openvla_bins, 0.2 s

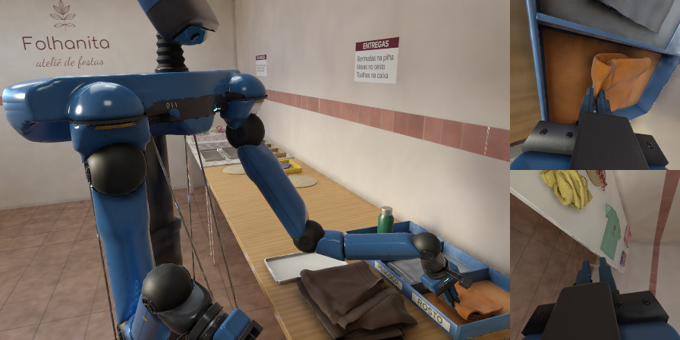R 38 314 508, 78 59 -22, 45 -76 -46, 18. L 577 381 1061, 51 78 36, 82 -57 8, 8. Base. Camera 720, -4 -96 -28

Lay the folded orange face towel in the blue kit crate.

128 128 128 128 128 128 49 124 128 127 128 127 130 14 128 128 128
